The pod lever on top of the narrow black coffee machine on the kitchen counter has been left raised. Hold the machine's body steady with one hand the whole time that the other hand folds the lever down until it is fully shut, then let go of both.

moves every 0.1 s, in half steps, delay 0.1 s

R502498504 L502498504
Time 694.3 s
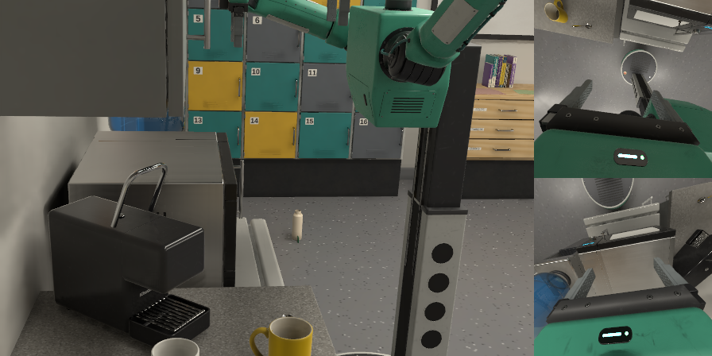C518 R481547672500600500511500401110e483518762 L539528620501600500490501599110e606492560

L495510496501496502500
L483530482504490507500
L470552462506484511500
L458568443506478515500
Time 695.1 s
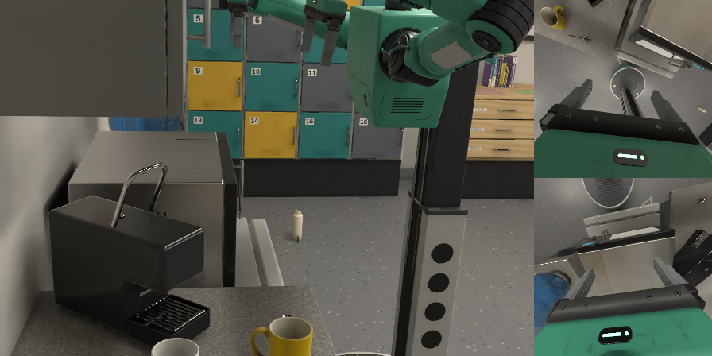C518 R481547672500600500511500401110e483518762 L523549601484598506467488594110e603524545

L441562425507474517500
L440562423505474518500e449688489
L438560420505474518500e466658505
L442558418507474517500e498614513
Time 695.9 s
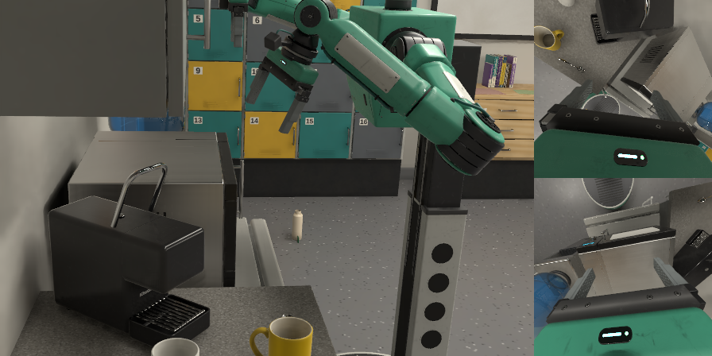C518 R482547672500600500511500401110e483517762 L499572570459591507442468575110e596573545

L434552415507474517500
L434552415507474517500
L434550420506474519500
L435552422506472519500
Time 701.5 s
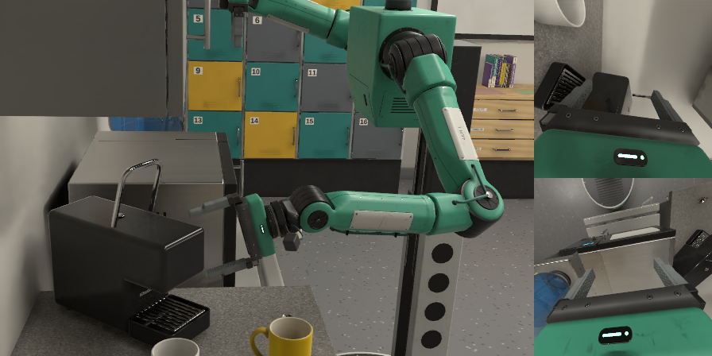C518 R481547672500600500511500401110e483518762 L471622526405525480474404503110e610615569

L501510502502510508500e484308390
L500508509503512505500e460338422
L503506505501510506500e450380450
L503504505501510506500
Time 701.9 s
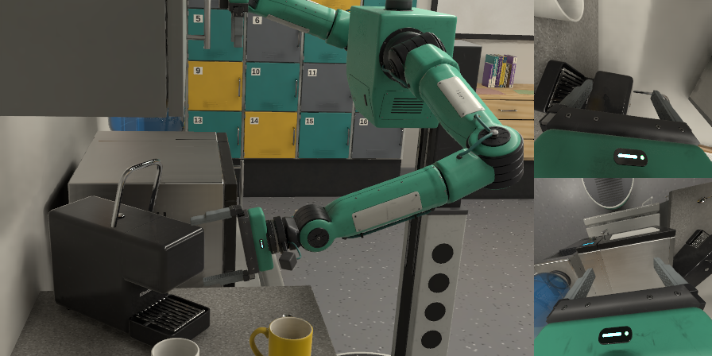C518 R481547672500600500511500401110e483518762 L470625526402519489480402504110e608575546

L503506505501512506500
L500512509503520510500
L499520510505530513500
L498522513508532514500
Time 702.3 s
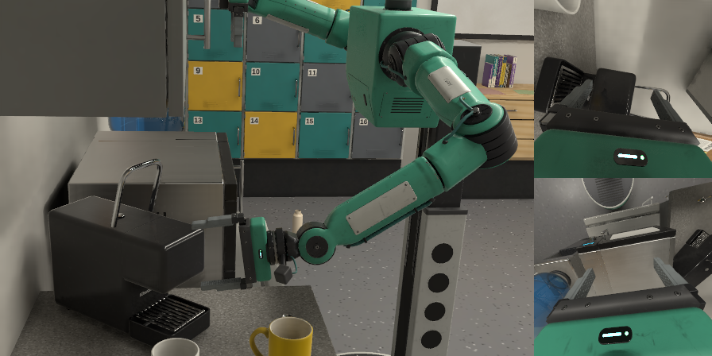C518 R482547672500600500511500401110e483518762 L470628527401514500486401504110e602569544

L497520515506530511500
L499514514504522507500
L501506511503516505500
L504502507
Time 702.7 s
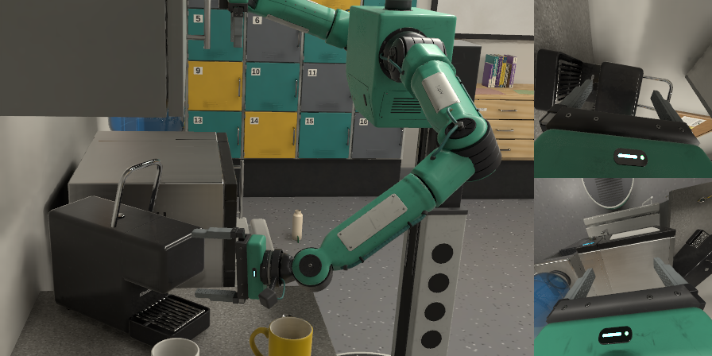C518 R481547672500600500511500401110e483518762 L469632528402506519495400502110e596576545

hold
hold
L489500506502500504500
L477502508501500506500
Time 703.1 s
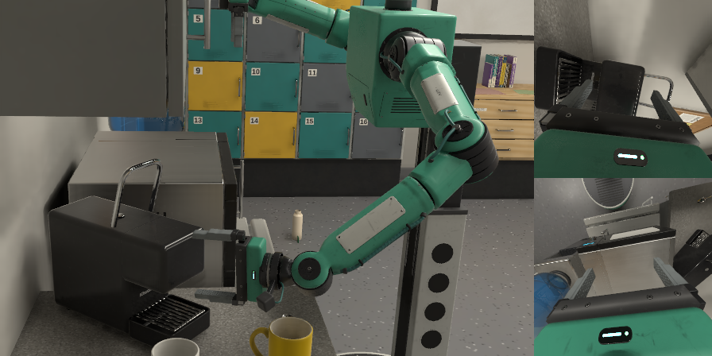C518 R482547672500600500511500401110e483518762 L468632529402504521496400501110e594578546

L463502511501500506500e465536512
L455498513501500506500e458528511
L450498516e454524511
L451498515e453518510
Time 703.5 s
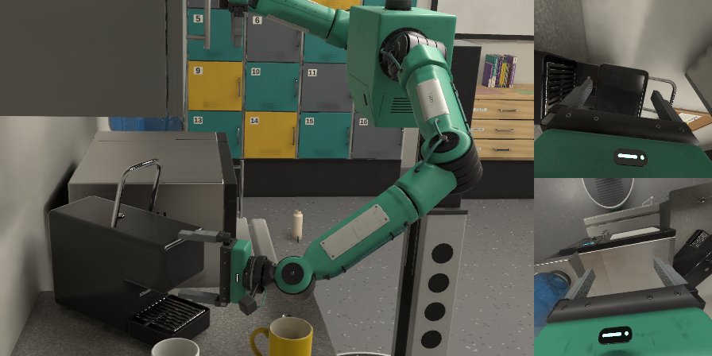C518 R481547672500600500511500401110e483518762 L460633531402500522500400500110e589583548

L458496511e455508506
L466496509e463504507
L477496508e474506507
L488496507e482506505
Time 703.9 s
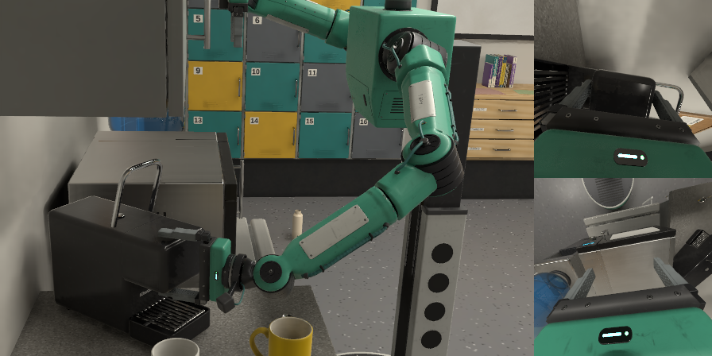C518 R481547672500600500511500401110e483517762 L451633532402500522500400500110e580585549

L496498505
hold
hold
hold
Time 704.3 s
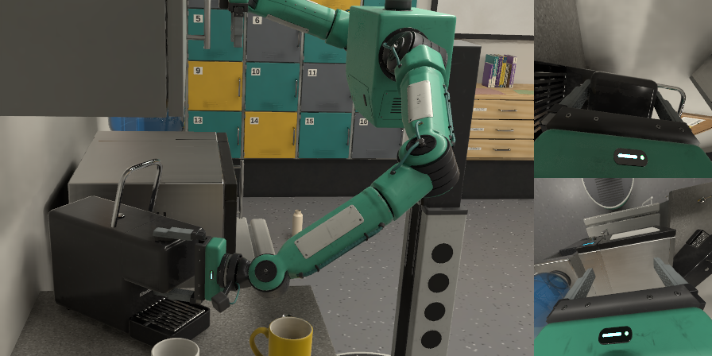C518 R481547672500600500511500401110e483518762 L450633533402500522500400500110e579585549

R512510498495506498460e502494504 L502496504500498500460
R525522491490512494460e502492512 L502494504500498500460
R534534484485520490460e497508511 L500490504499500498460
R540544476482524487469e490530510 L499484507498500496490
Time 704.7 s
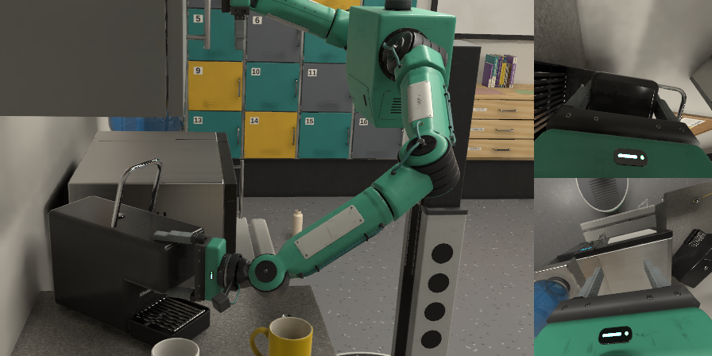C518 R484550670503600496505495400070e483516764 L450634533402500521500400500099e580586549

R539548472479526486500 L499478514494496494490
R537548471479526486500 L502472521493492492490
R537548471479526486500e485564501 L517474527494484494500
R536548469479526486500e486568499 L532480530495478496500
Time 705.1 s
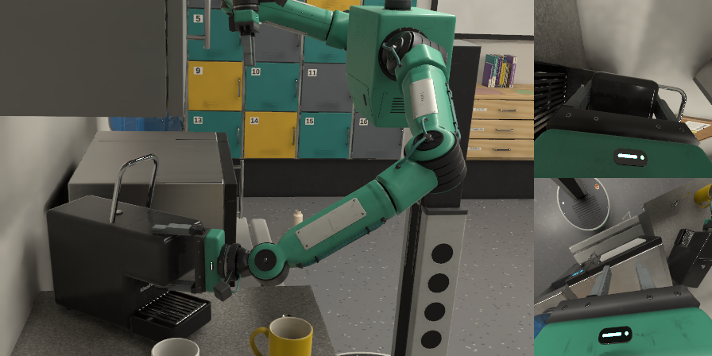C518 R492561663510598481485482403045e481523766 L450631535402504517496400502099e582583548

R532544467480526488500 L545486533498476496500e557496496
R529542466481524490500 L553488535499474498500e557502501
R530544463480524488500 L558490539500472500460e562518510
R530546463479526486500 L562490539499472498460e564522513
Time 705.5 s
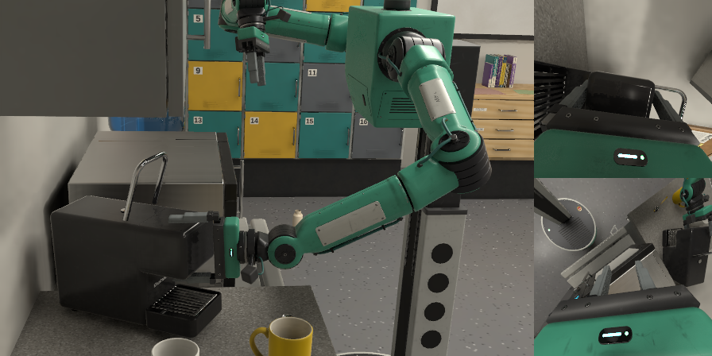C518 R498572655514592463463470412045e478537767 L459630543400506496494400501110e598584548

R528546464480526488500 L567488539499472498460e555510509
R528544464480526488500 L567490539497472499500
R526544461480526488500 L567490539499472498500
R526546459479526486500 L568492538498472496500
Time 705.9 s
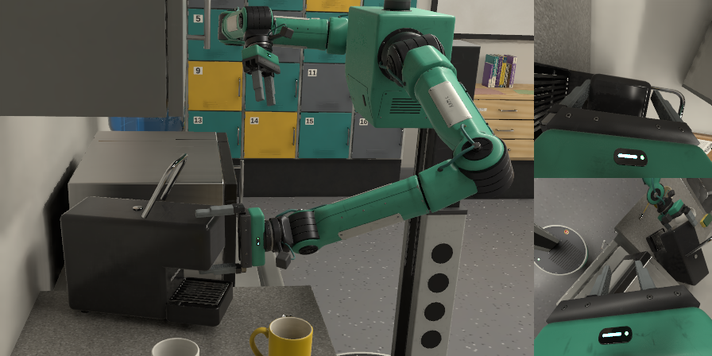C518 R503582646514584448444463426045e478547766 L471630551403505476494400500110e607584549

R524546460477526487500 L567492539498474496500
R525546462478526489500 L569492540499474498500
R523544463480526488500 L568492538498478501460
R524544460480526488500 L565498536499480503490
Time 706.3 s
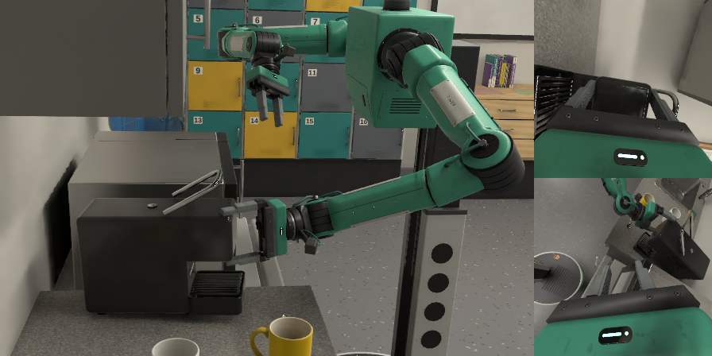C518 R507592637510574434428460443045e478559763 L484630558409506459493400499099e612584550

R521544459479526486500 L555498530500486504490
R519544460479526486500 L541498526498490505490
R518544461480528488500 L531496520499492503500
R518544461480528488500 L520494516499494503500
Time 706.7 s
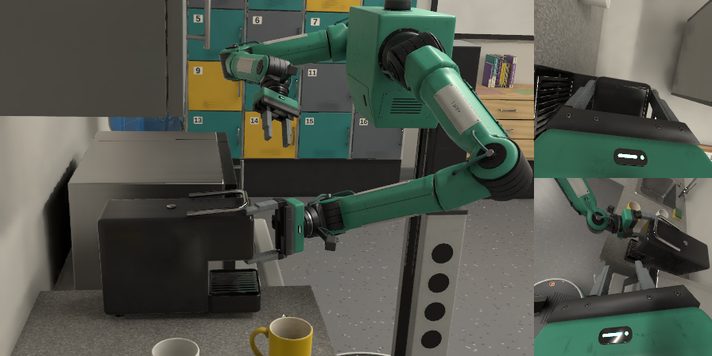C518 R510600629505565424417461461045e480570760 L492632562413504451496400499099e615587553

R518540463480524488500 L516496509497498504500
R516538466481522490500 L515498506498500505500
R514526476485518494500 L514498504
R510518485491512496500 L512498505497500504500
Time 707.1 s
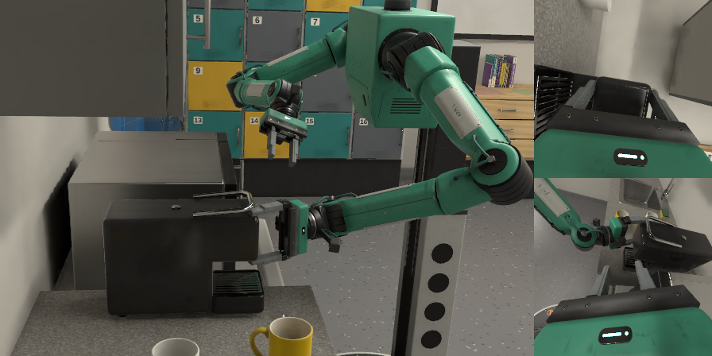C518 R513609620495553415408464483045e489594755 L494633564413502450498400499099e617591554

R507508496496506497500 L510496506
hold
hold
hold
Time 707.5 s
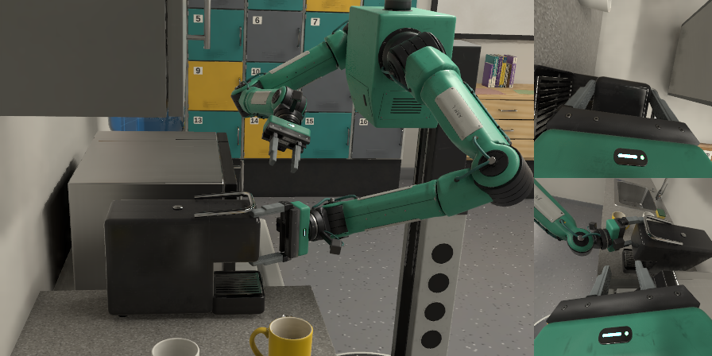C518 R513611619494552415407465486045e491597754 L495633564414501450499400499099e618591555

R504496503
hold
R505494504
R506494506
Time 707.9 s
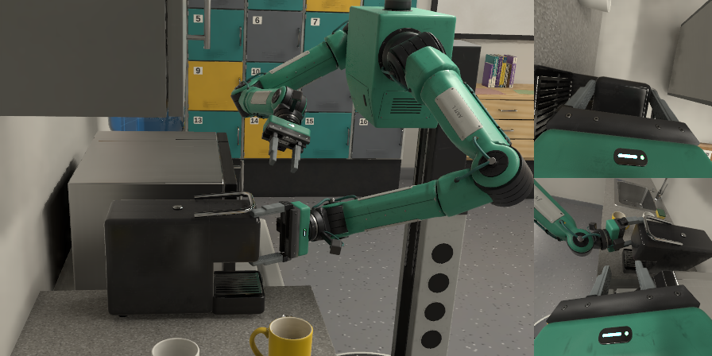C518 R513611619494552415407465486045e491597754 L495633564414501450499400500099e618591555

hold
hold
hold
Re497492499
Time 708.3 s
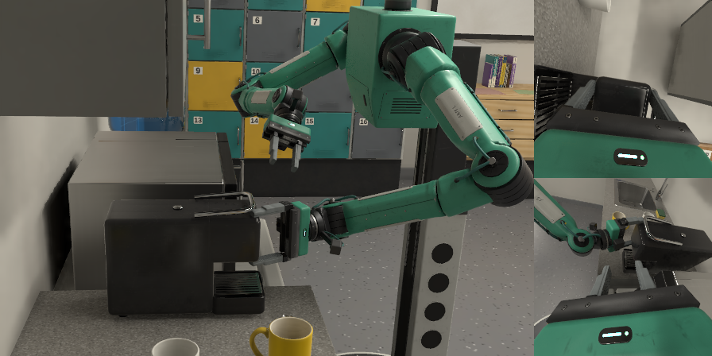C518 R513610619494552415407465486045e491597754 L495633564414501450499400500099e618592555

R505496504498500501500e487474498
Re480458497
R506496503499500498493e480458497 L507494505500502500514
R513496502496496493500e493484499 L505496509501506497500
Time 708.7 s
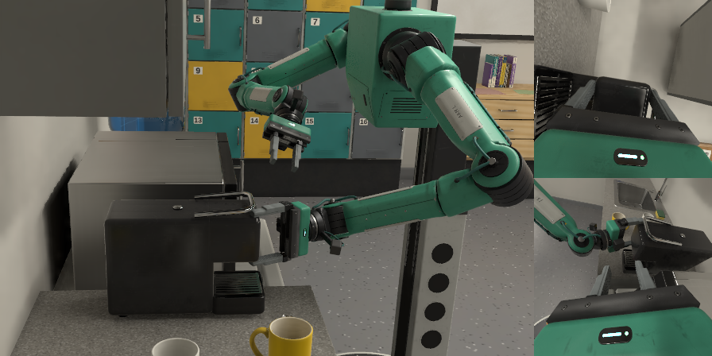C518 R514610619494552415407465486045e488590754 L495633564414500450500400500110e618591555

R523496501493490488500e500504504 L499502512502510492500
R529502495491484480500 L494502515503518489500
R530508488488480474500 L495502516506526485500
R523514483487478471500 L498500517507530483500
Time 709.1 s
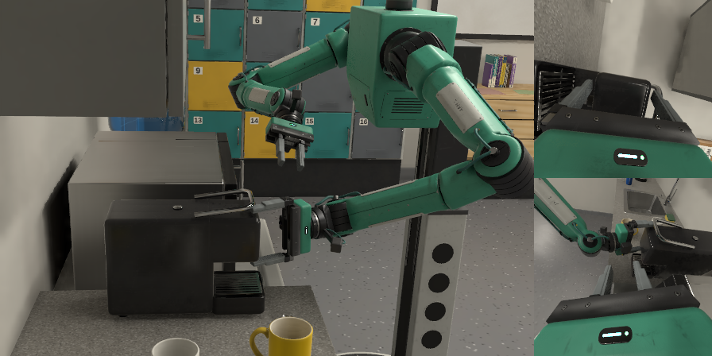C518 R519610618506547412405475480038e488591755 L495633566409506458494400498110e617586552

R516516480487478471500 L502498517508530482500
R507514483489482476500 L503496514506524485500
R505510488490488482500 L504496512503518489500
R502506492492492486500e479422470 L505496509502514492500
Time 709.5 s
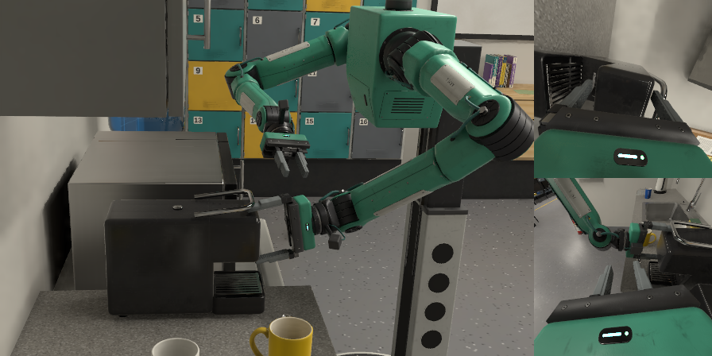C518 R521614613528536411406491467038e484581753 L495634569404519478481402495110e607562544

R498508492493494488500e492464477 L505494509503512494500
R493510488493498488500e510528490 L506494511504514491500e410408489
R492522477490506482500e535594497 L505494513505520488500e390388503
R480528468488516482500e540598490 L508488514506526485500
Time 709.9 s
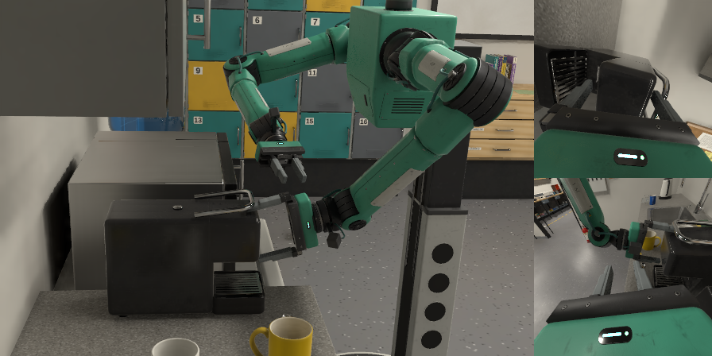C518 R520617610532530410406498466038e483578750 L496634570404525487475403494110e594548542

R477528465490528485500e511510465 L512490514507530483500
R479522470493536492500e482412433 L514490509508526485500
R477516474497540499500e480372413 L513492507505520488500
R473518480499540503500e497400415 L509494504502512492500
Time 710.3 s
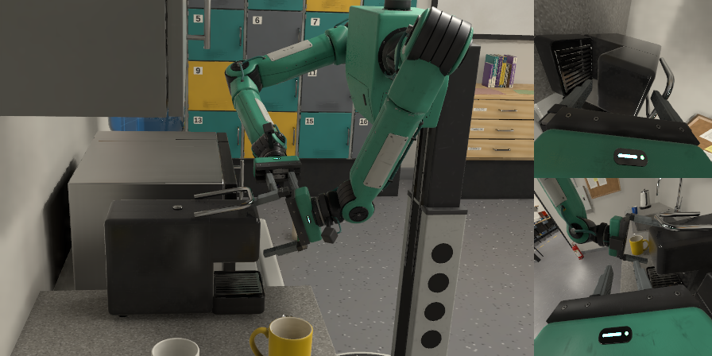C518 R514623603511521403401505489038e485574739 L498632572407537509463407495110e575525545

R471516484500540504500e509446433
R473514487500540504500e515492453
R475514488502540504500e519526467
R475514488502540504500e523554479
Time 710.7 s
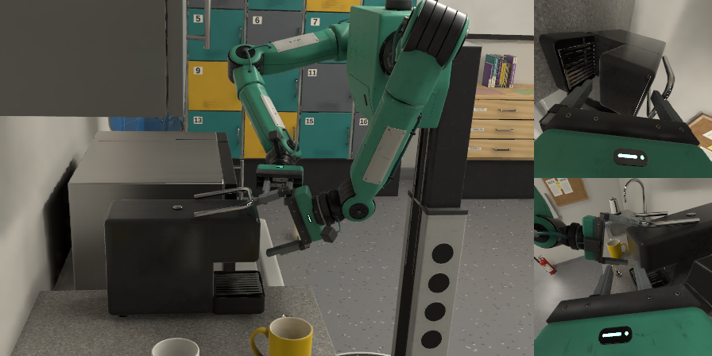C518 R507627599483521404402502518038e487570729 L498632572408538511461408496110e574524546

R477512487502540504500e527568483
R477512487499538503500e533576485
R478510489499536503500e536574483
R479508491498532501500e536564483
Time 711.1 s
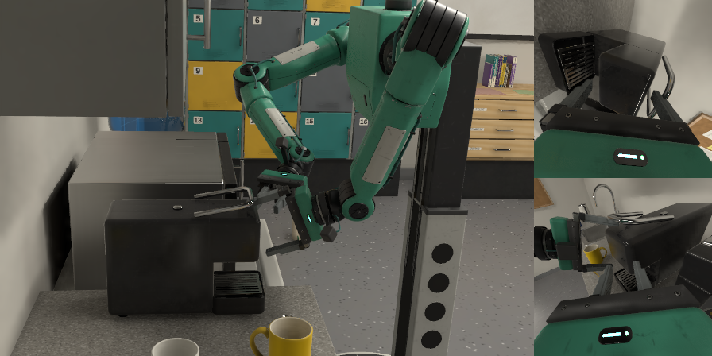C518 R503630596460521411409500541038e492580726 L498632573408538511461408496110e574524546

R485504494498524501500e529542482
R491502496498516501500e519522485
R496500500e509508491
R499498503500502500500e504502495
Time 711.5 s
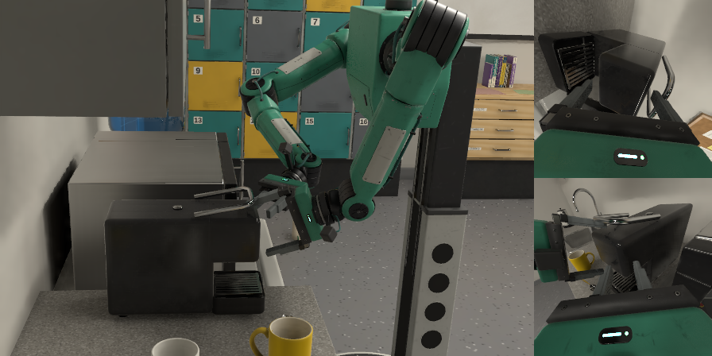C518 R499631594447521418416500554038e498590723 L498632572408538511461408496110e574524546

hold
hold
hold
hold
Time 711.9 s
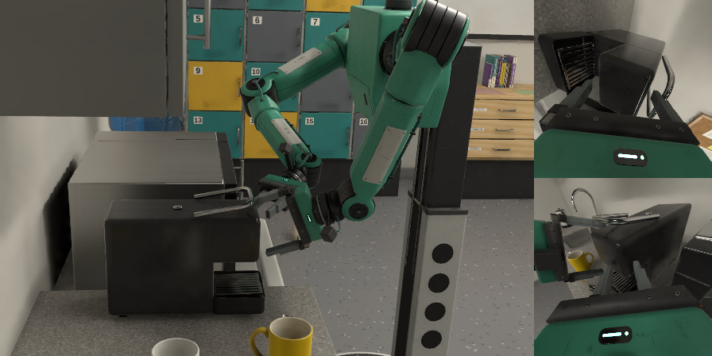C518 R499631594447521418416500555038e498590723 L498632572408538511461408496110e574524546

R501498502
R499498503
hold
hold
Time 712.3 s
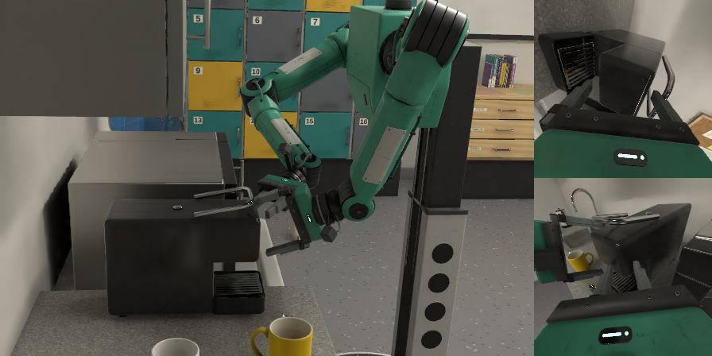C518 R499631594447521418416500555038e498590723 L498632572408538511461408496110e574524546

R503498501
R496500493e508510493
R488502486e512516493
R483502482e514518492
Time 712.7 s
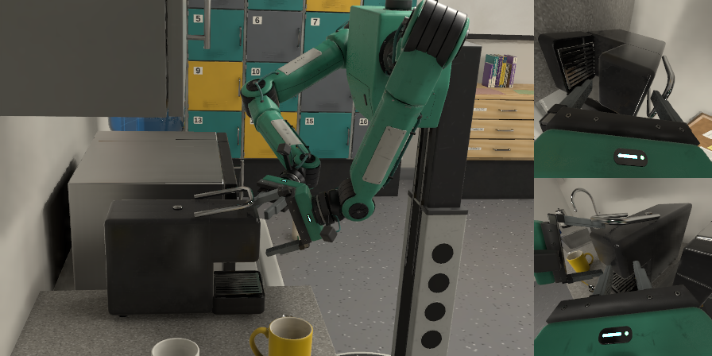C518 R498631593447521418416500555038e499592723 L498632572408538511461408496110e574524546

R483502482e515516490
R487502484
R490498490
R493498495
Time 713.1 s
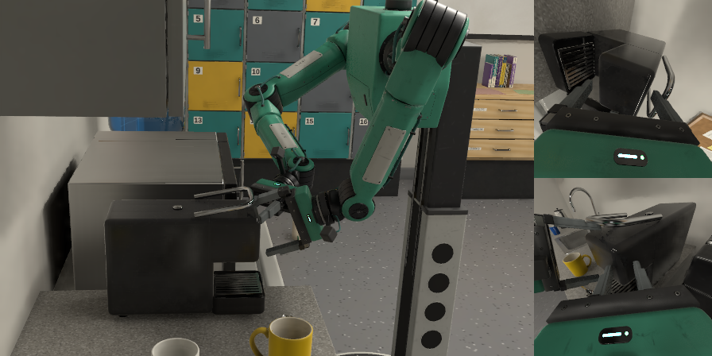C518 R494632589447521418416500555038e501594721 L498632572408538511461408496110e574524546

R492496498
R493498499
hold
hold
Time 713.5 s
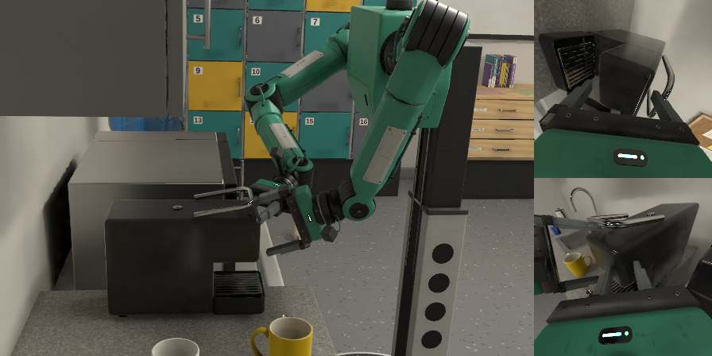C518 R494632588447521418416500554039e501593720 L498632573408538511461408496110e574524546

R494498501 L502492504500502496500
R493498499 L505484504501502490500
L504468507502500483500
L505460509502500478500
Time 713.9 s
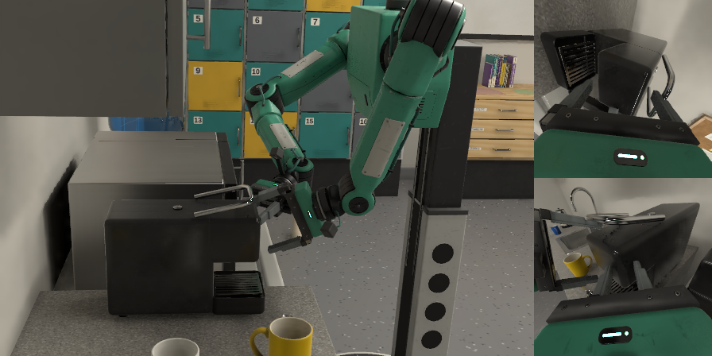C518 R494632588447521418416500554039e501593720 L499630573410542512457410495110e572520547

L500452509503500476500
L495450507502500474500
L489450506502500474500
L488452507503500476500e500428546
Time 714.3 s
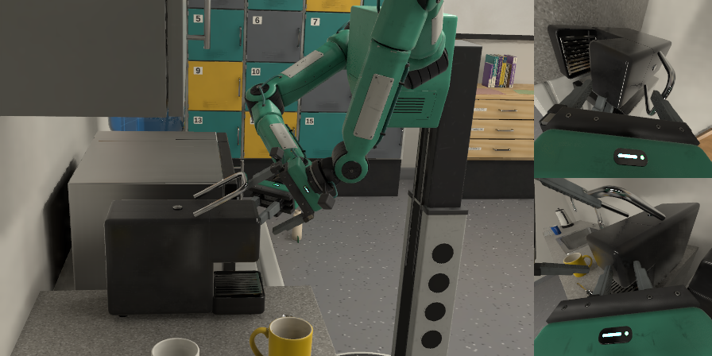C518 R494632588447521418416500554039e501593720 L498620574419558512441419494110e566501557

L483454507504500478500e525446530
L481456506502500478500e548464513
L476456506501502477500e563484498
L474460507503502476500e578510476
